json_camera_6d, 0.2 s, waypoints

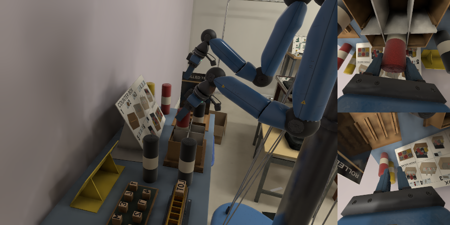R 98 -196 1203, -42 75 50, -32 40 -86, 22. L 59 9 972, -52 63 58, -46 36 -81, 58. Camera 626, 6 -90 -44
{"right": {"position": [0.098, -0.196, 1.203], "rotation": [0.848, 0.525, -0.072, -0.319, 0.396, -0.861], "gripper": 0.022}, "left": {"position": [0.059, 0.009, 0.972], "rotation": [0.721, 0.686, -0.100, -0.458, 0.363, -0.811], "gripper": 0.058}}

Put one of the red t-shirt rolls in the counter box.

{"right": {"position": [0.099, -0.196, 1.203], "rotation": [0.848, 0.525, -0.072, -0.319, 0.396, -0.861], "gripper": 0.022}, "left": {"position": [0.059, 0.021, 0.978], "rotation": [0.721, 0.686, -0.101, -0.459, 0.362, -0.811], "gripper": 0.046}}
